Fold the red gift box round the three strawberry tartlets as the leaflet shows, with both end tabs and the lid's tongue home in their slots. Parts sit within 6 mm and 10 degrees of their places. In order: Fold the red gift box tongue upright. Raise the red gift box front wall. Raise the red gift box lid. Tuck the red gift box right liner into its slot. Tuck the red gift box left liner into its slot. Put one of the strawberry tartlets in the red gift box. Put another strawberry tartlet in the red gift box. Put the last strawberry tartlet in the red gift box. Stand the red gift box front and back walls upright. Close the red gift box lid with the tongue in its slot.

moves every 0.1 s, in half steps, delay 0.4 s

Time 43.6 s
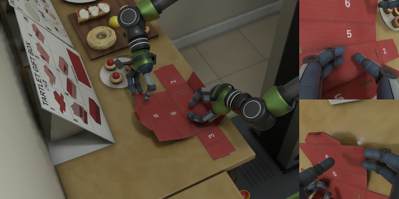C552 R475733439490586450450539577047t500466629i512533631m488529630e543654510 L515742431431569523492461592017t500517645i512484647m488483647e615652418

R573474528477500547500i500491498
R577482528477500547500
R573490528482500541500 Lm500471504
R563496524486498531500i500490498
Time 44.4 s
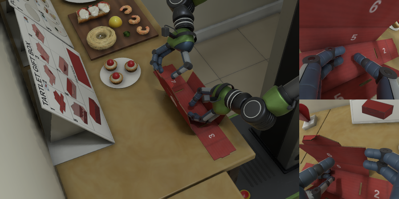C552 R495720448451555432432525569049t500466629i512534631m488532631e578648523 L515742431431569523492461592017t500517645i512484647m488482647e615652418

R500500496500500498500
R469498486502500492500i500487496 Lm500474505
R444496491507500482500
R434496504513500475500i500488497
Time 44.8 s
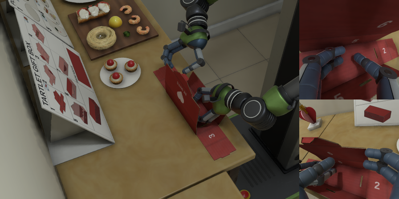C552 R502720452446546429429521568050t500466629i512535631m488532631e585645524 L515742431431569523492461592017t500517645i512484647m488482647e615652418

R447504523522504465500i500490497 L506518500504500492500m500474505
R470516538531508454500i500499500 L504518500509500482500m500474505
R491528546537510448500i500507502 L500518500512498473500
R501534548541512444500i500509503 L500518500514498469500m500474505
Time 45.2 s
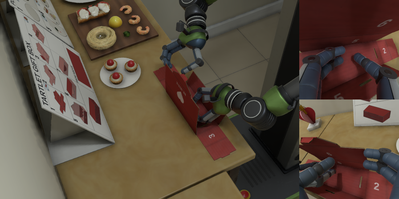C552 R499720451447548430430523568048t500466629i512531630m488532631e583646522 L515742431431569523492461592017t500517645i512484647m488482647e615652418

R505538550543510444500 L500520500514500467500
R503542556545510444500i500504501 L500520500516500467500
R504550564545508444500 L500520500516500467500
R502558574545506446500 L500520500516500467500
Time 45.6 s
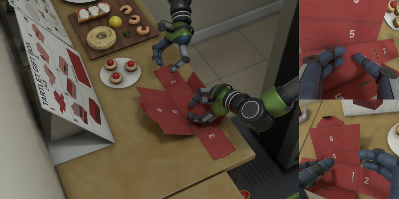C552 R493722456460569440439528574044t500466629i512524628m488532631e579648518 L515742431435572525490459590016t500517645i512484647m488484647e614652418

R500570574543504452500 L502520502514500473500m500473505
R496584568536502462500
R497582550527502476500 Lm500472505
R498564528
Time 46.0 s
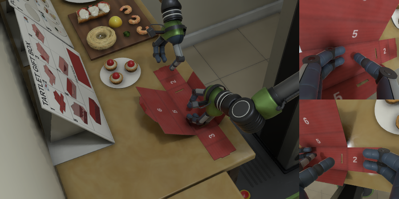C552 R494729466483591462451525584048t500466629i512531631m488532631e574650516 L513742430449580531482454587016t500517645i512484647m488484647e610653417

R501538510
Lm500471504
hold
hold
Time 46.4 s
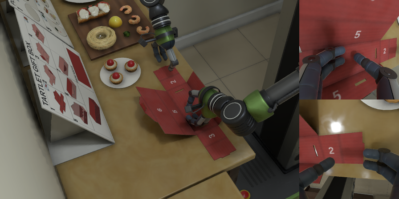C552 R495743478505598483458518589048t500466629i512532631m488532631e561653513 L513743429458583536476452584016t500517645i512484647m488485647e606653416

hold
R494500496500496500500 L510518505m500471505
R488502491500494498500
R491504489
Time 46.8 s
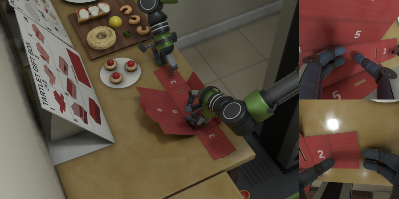C552 R495748479506599486459515590048t500466629i512532631m488532631e559653513 L513743430458584536476452584016t500517645i512484647m488484646e606653416

R497508490
R503508490
R505504488 Lm500470505
R507502486
R509502486
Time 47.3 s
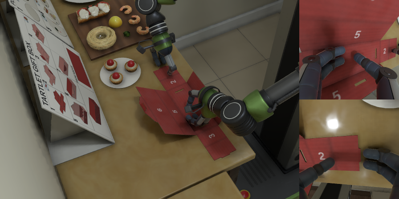C552 R493748478507599486457516589048t500466629i512532631m488532631e556654513 L513743430458584536476452584016t500517645i512484647m488484646e606653416

R507502488
R504502492498500500500
R504498494490500495500
R502492496480500491500m500496500
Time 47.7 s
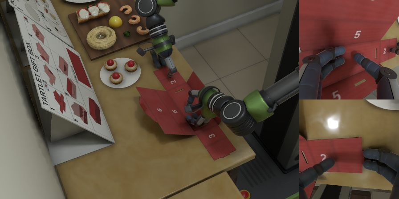C552 R494748477507599487457515589048t500466629i512532630m488532630e556654513 L513743430458584536476452584016t500517645i512484647m488484646e606653416

R502486498475500489500i500496500 Lm500470506
R502480498473500488500i500494500m500494499
R502472498478500491500m500493499
R504464492486500493500i500493499m500492499
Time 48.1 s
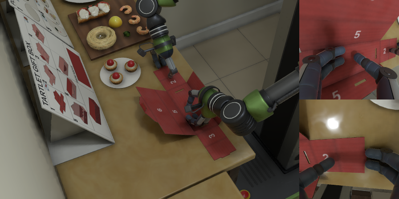C552 R494748476507599486457516589052t500466629i512535631m488535631e556654513 L513743430458584536476452585016t500517645i512484647m488484646e606653416

R509458484492500496500i500492498 Lm500470505
R514456473i500492498m500491498
R520460461i500491498m500490498
R525466449i500489498m500489498 L510520505502500498500
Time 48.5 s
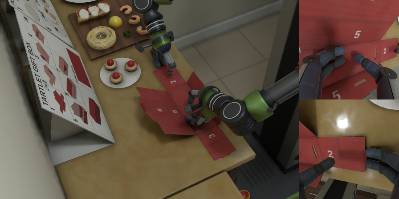C552 R494745476513595472458531586052t500466629i512536632m488536632e554654512 L513743430458584536476452585016t500517645i512484647m488484646e606653416

R531478442m500486497
R536492436i500485497m500484497
R538506434i500485498m500484498 Lm500474505
R538518434i500485499m500484499 Lm500475505
